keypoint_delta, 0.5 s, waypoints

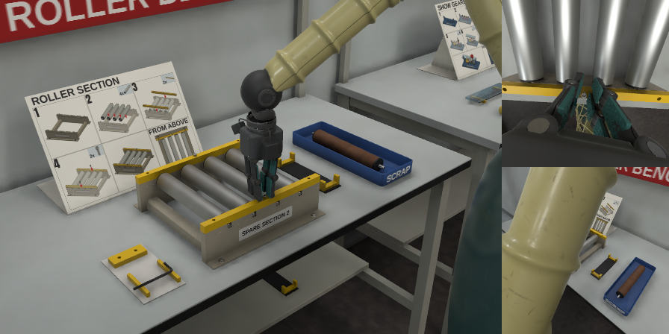R 19 666 1149, 0 100 0, 89 0 45, 18. Camera 783, 0 47 88, 100 1 0

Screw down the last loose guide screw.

R494501492522500481476500520
